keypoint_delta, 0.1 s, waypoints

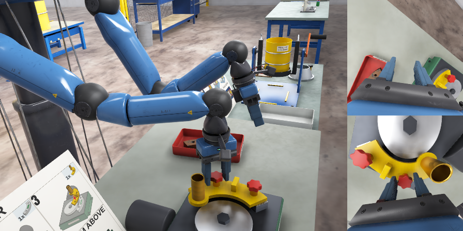R 80 538 661, -1 100 0, -96 -1 -29, 44. L 234 469 856, 31 94 -14, -4 -13 -99, 50. Base. Camera 657, -3 46 89, 100 7 0

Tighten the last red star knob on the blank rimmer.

R501500500463501515534501486 L500500499 B500500500
